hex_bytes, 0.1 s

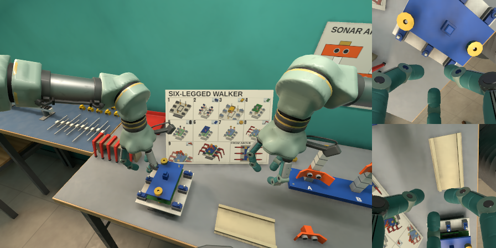R 206 378 290, 0 100 0, -84 0 -55, 30, tips 0 -23 146, 20 12 147, -20 11 147. L -127 437 359, 0 100 -1, 74 0 -67, 30, tips 0 24 147, 20 -12 146, -20 -11 146. Base. Head -13 38. Camera 602, 0 62 79, 100 0 0

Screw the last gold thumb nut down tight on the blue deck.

7F87E97B77FE8057E3C908007F4800800800800800800800800800800800800800C81800800800800800800800800800800800800800800
